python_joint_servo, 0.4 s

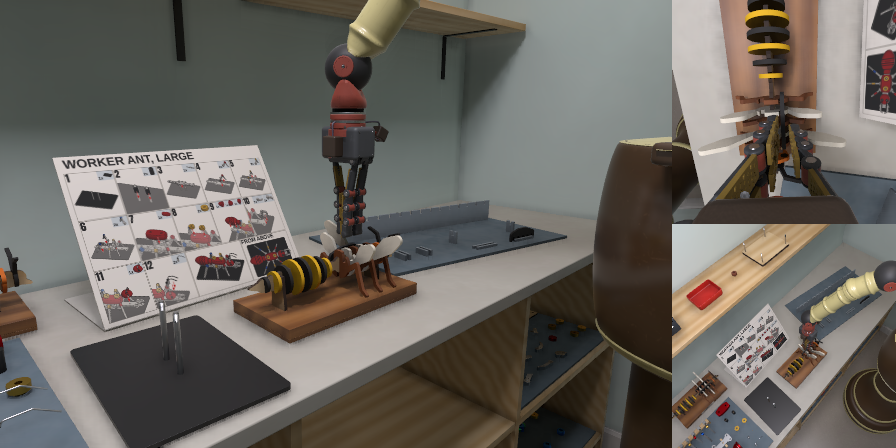R joints -55 27 42 75 1 36 -56, 376 504 134, -1 1 -100, 94 35 0, 13. Torso joints 352. Base. Camera -431 849 338, 90 -36 -23, -37 -93 0
arm.servo_j([-0.965, 0.467, 0.740, 1.301, 0.017, 0.622, -0.981])
arm.gripper.move(0.013)
torso.move(0.352)
base.move(0.000, 0.000, 0.000)

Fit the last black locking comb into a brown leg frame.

arm.servo_j([-0.936, 0.367, 0.732, 1.373, 0.011, 0.666, -0.996])
arm.gripper.move(0.020)
